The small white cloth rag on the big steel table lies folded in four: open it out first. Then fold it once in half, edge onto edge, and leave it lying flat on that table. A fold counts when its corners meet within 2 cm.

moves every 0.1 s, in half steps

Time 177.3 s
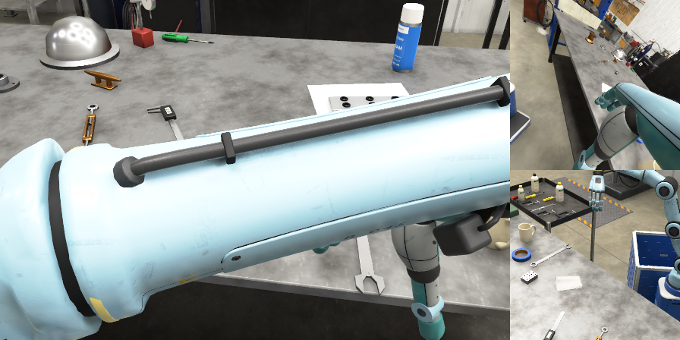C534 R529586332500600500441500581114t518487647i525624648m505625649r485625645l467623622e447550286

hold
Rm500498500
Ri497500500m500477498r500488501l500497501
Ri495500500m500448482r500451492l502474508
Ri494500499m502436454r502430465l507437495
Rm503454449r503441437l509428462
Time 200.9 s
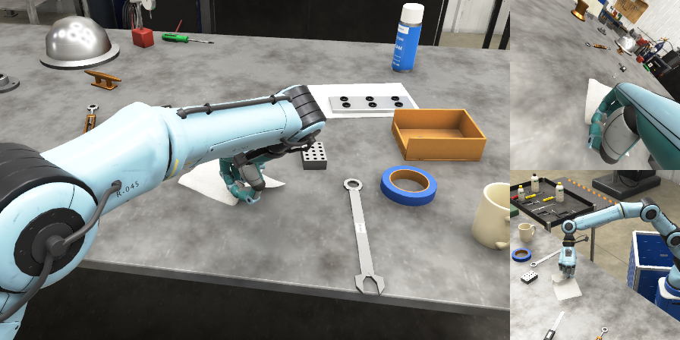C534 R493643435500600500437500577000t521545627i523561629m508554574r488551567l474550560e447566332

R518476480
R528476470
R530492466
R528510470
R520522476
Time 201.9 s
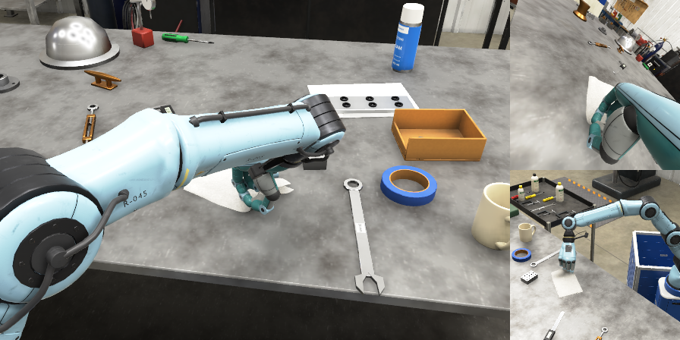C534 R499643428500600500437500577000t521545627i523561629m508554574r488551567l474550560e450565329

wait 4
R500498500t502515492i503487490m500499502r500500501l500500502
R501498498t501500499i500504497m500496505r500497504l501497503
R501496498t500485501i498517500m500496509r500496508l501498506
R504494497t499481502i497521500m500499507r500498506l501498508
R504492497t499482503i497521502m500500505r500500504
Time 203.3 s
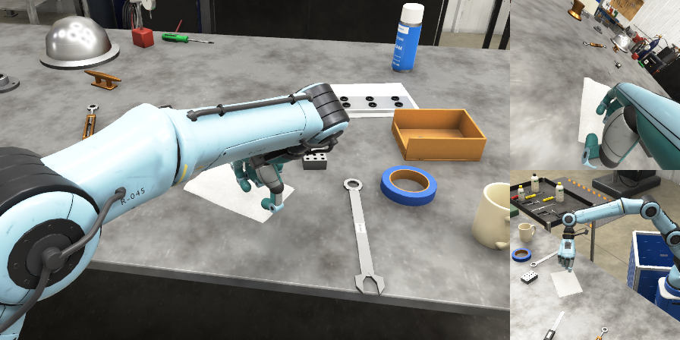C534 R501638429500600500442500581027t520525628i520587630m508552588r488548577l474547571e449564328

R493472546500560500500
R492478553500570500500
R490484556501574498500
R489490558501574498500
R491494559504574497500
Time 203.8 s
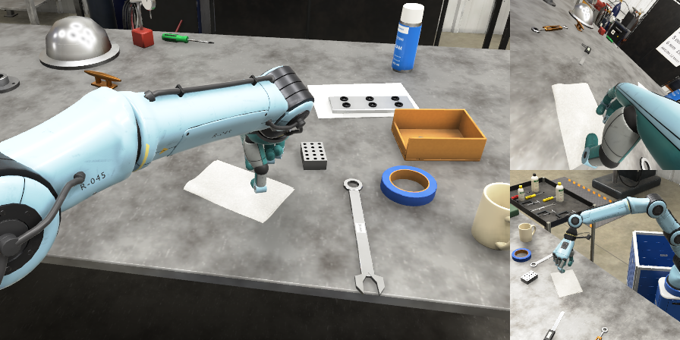C534 R499633439499600499487501599027t520525628i520587630m508552588r488548578l474547571e441560327

R491504559503576499500
R492508557502576496500
R491518554501576498500
R490524552502572496500
R492530544501556498500
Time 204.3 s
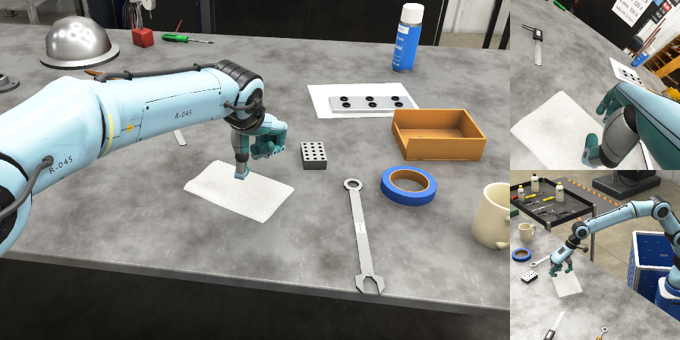C534 R498636451499600499541501591027t520525628i520587630m508552588r488548578l474547571e434559331

R494532533501536498500
R497524519501518498500
R498514508
hold
hold
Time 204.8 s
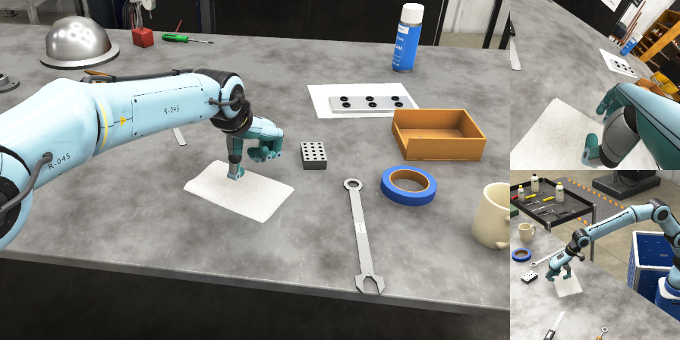C534 R497640456500600500555500583027t520525628i520587630m508552588r488548578l474547571e432561334

hold
R504516502504496497500
R504530505507492495500
R504538505
R501532503
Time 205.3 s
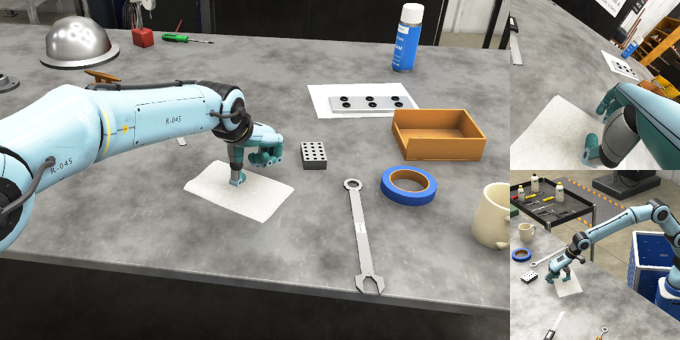C534 R498645456502600503552496585027t520525628i520587630m508552588r488548578l474547571e433562334

R500526500
R500518500
hold
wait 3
R496502507
R491502516
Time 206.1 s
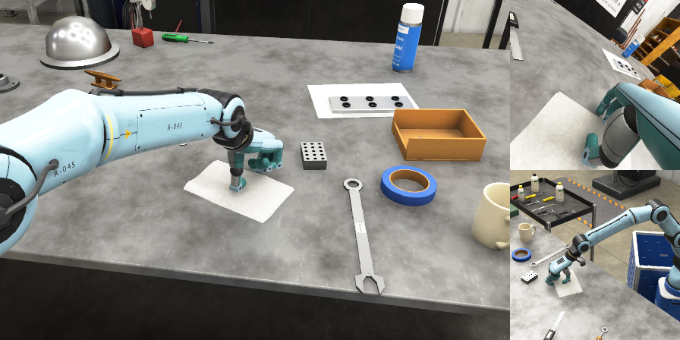C534 R498648457502600503552496585027t520525628i520587630m508552588r488548578l474547571e433562335

R481502531t500500501
R474502543
R468504551
R470504552
R474504543
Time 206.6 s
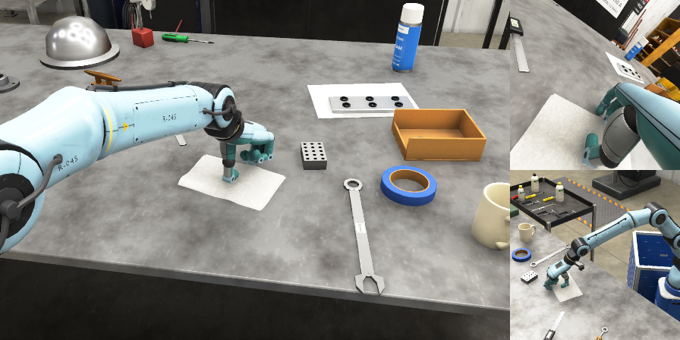C534 R493647464502600503552496585026t519525628i520587630m508552588r488548578l474547571e432565341

R480504532
R489504517
Rt500499501
hold
R499504502
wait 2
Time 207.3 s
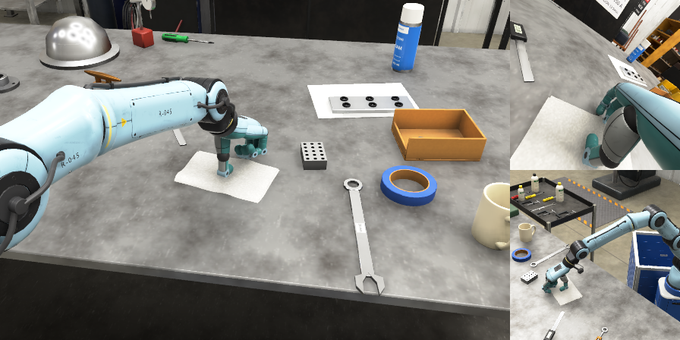C534 R490647469502600503552496585027t519525628i520587630m508552588r488548578l474547571e432567343

R497504501501490498500
R495504502501480498500t501499500
R494504503500474500500
R494504503500474500500
R496502503502480501500
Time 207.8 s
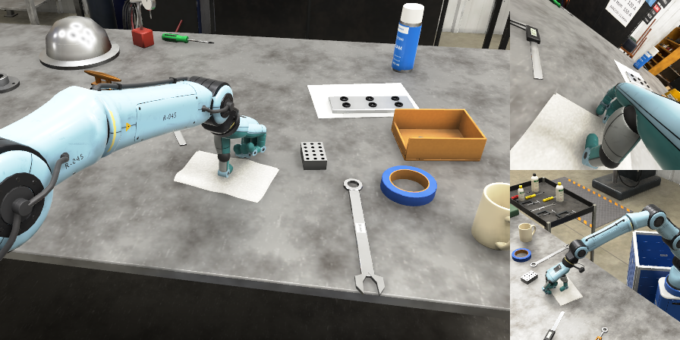C534 R489648470502600503541496591027t519525628i520587630m508552588r488548578l474547571e433567343

Rt501500501
hold
Rt501500501
hold
hold
R498504495t500504500i500496500
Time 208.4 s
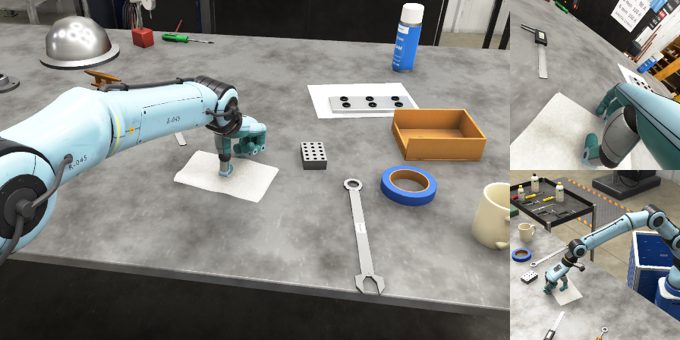C534 R489647470502600504537496593027t520525628i520587630m508552588r488548578l474547571e433567343

R498504492t500505500i500495500
R496502491t500505500i500495500
R498502492i500495500
R498502492i500495500
R498502492t501501500i501495500
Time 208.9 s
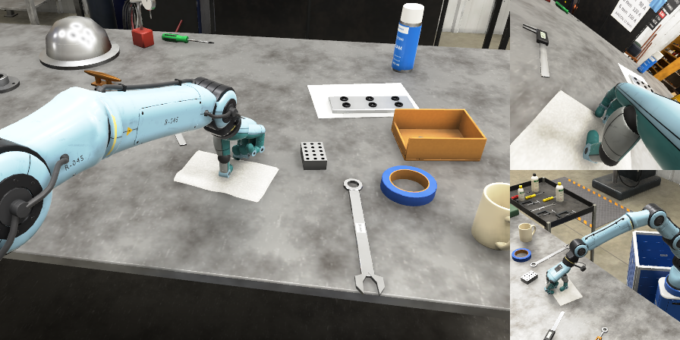C534 R488648469502600504537496593017t520531628i520579630m508552588r488548578l474547571e433566342

R496502491t501502500i501495500
R496502491t501502501i501495500
R496500491t500503501i500495500
R498500492t500503501i500495500
R498500492t500503501i500495500
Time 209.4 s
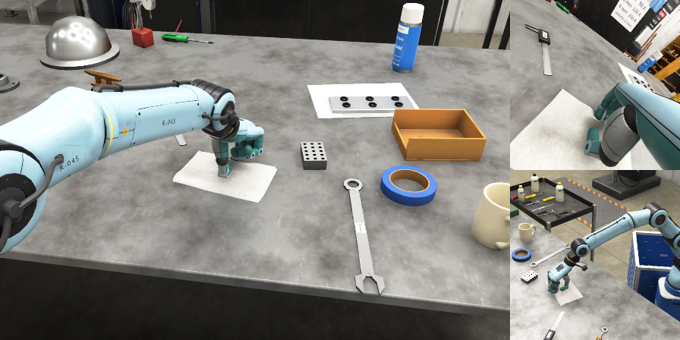C534 R488648467502600504537496593009t521536628i521573630m508552588r488548578l474547571e432565340

R498500492i501495500
Rt500502501i501495500
Rt500503500i501495500
Rt500504500i501495500
R500498500t500504500i501494500
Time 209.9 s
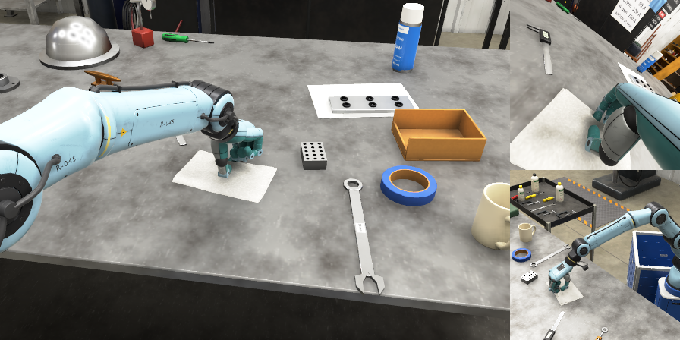C534 R487648466502600504537495593000t521541628i523565630m508552588r488548578l474547571e432565340

R500492500t500504500i500495499
R500486500t500504500i500495498
R500474500t499505500i500496498
R500468500t500505500
R500472500t501507496i502492495m500500499r500500499l501500499
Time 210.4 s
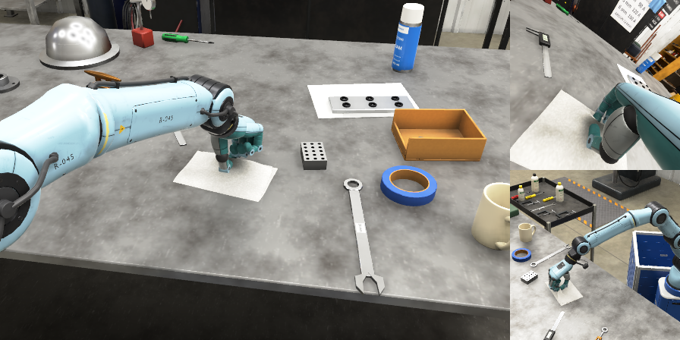C534 R487644466502600504537495593000t520544629i522562631m508552588r488548578l474547571e432564339

Rt502515491i503485489m500500496r500500496l501500497
Rt503521486i505479484
Rm500500496r500500496l501500497
Rt502520488i504480486m500500496r500500497l501501497
Rm500500496r500500497
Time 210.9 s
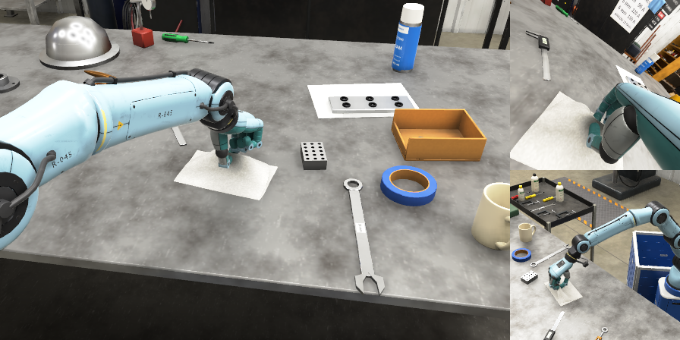C534 R487642466502600504537495593000t521545628i523561630m508552583r488548574l475547567e431564339

Rm500500496r500501497l500501497
R498488495m500500496r500501497l500500497
R495466488r500501497l500500497
R489446474503500499500m500500497r500501497l500501497
R484436457506500497500m500501497
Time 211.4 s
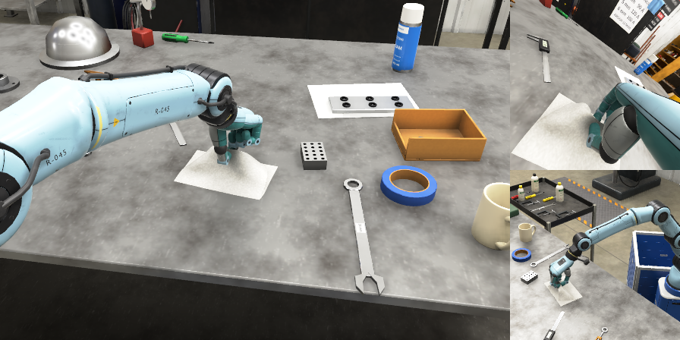C534 R487638464502600505537495593000t521545628i523561630m508552577r489549569l475548562e430562336

R477442438509500496500r499501498
R472450421512498495500r499502499l500501499
R467464409512498495500r499502499
R464476403514498496500
R461492399515500494500r500501499
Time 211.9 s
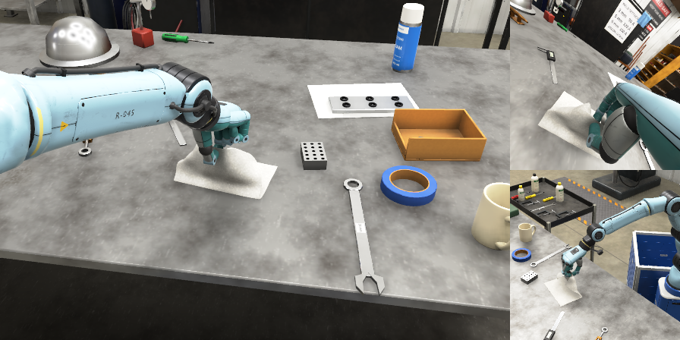C534 R481628449505599513535486592000t521545628i523561630m508553575r488551567l474550560e422551318

R463508400515500494500
R466522407512498495500
R471536419509498496500
R477548438508498498500
R484556455
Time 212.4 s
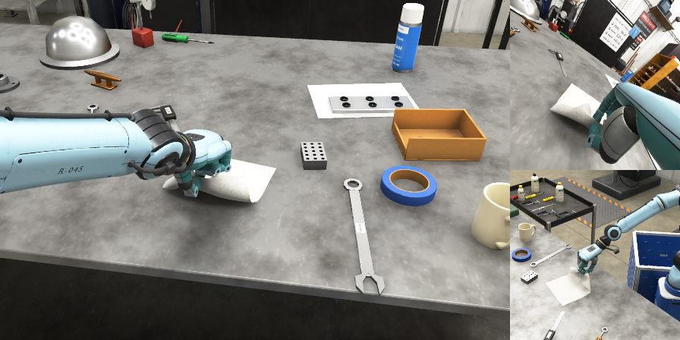C534 R474633430509597523534476591000t521545628i523561630m508553575r488551566l474550560e413545300

R490552472503500499500
hold
R498514495
hold
hold
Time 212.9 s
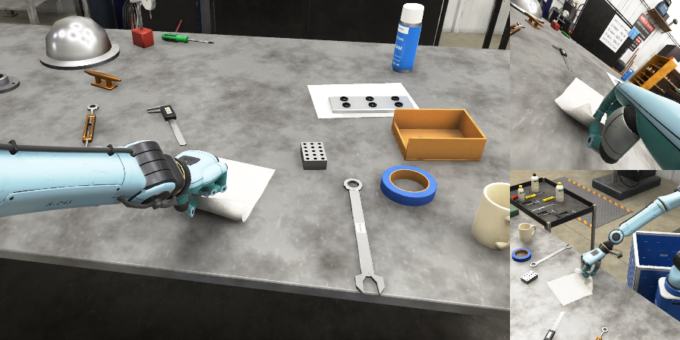C534 R473640427509597524534474591000t521545628i523561630m508553575r488551566l474550560e412547298

hold
hold
hold
hold
hold
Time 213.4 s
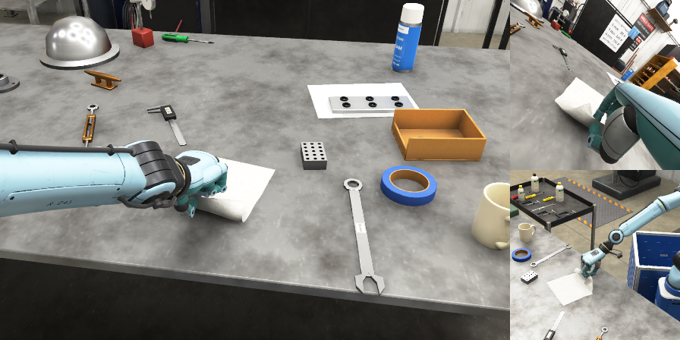C534 R473640427509597524534474591000t521545628i523561630m508553575r488551566l474550560e412547298

hold
hold
hold
hold
hold
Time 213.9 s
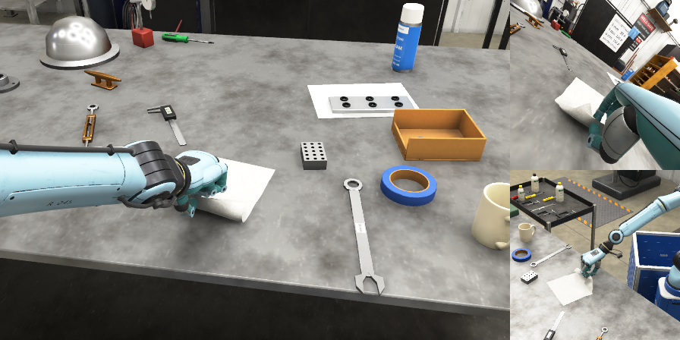C534 R473640427509597524534474591000t521545628i523561630m508553575r488551566l474550560e412547298

hold
hold
R501498498
R498488492
R494480481
R490484472
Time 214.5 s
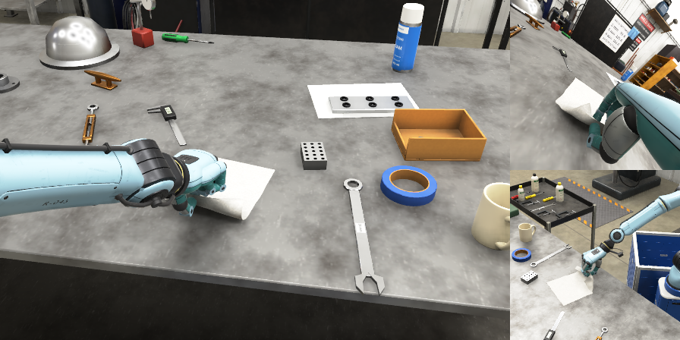C534 R472638425509597524534474591000t521545628i523561630m508553575r488551566l474550560e412546297

R489498469
R490516472
R493522480
R496520486
hold
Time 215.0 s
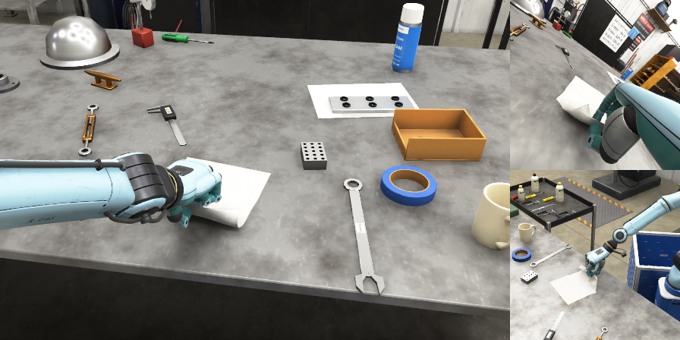C534 R470640420509597524534474591000t521545628i523561630m508553575r488551566l474550560e410546293

hold
hold
hold
Rt502517490i503484489m500500501r500500501l500500501
R500498500t501503497i501500496m500498504r500497503l500500503
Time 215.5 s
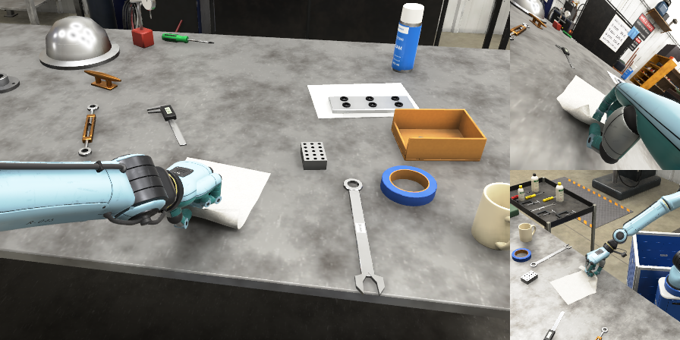C534 R470641420509597524534474591000t521545628i523562630m508553575r488551567l474550561e410546293

R500496500t499487499i498517500m500500507r500499506l501498508
Rt499481502i497522500m500498510r500498507l501497508
R500496500t499479502i496524501m499499509
R500494500t499489501i498512500m499500506r500500502l501499503
R500492500r500500502l500500502
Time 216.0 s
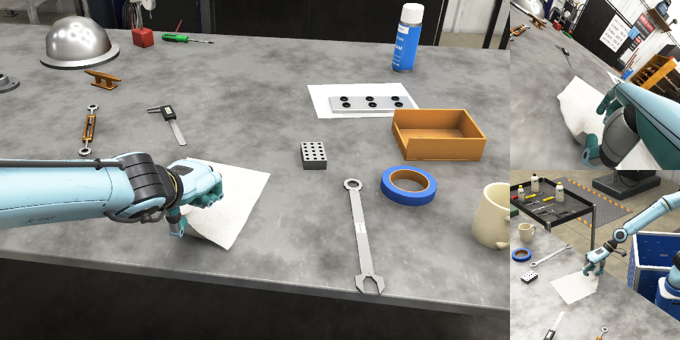C534 R470640420509597524534474591027t519524628i519587629m507552588r488549575l475547570e409546292

R500488500r500500502
R500482500r500500502l500500501
R500476500r500500502
R498464499
R498454499r500499502
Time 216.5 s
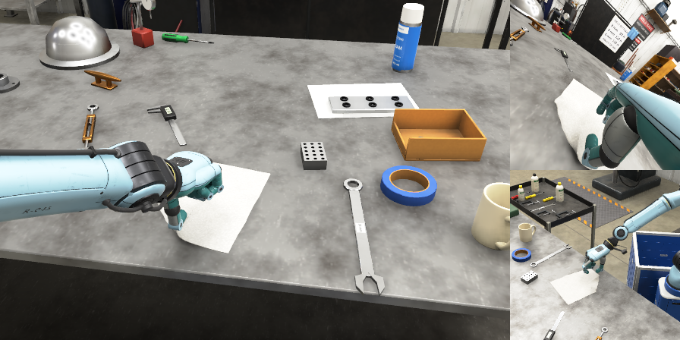C534 R470635420509597524534474591028t519524628i519587629m507552588r488548578l474547571e409545291

R500462500
hold
hold
R500498500
hold
hold
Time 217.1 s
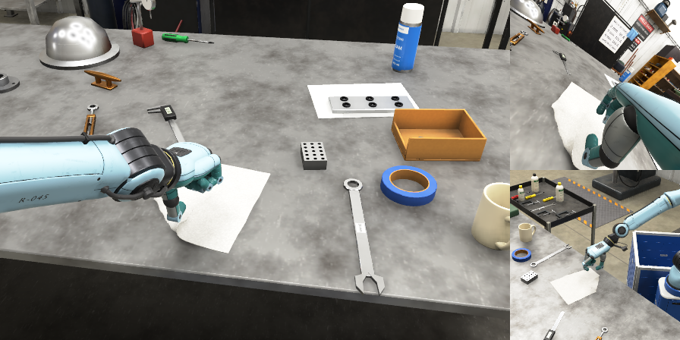C534 R470631420509597524534474591028t519524628i519587629m507552588r488548579l474547571e408544290

R495500504497508501500t500501500i500499500
R493502510495514502500t500504499i500496499m500500499r500500498l500500499
R491502516494520503500t500501500i500499500m501500500r500501500l501500500
R491504516493524505500m500500501
R492506514491526504500i500501501m500500501r500500501l500500501
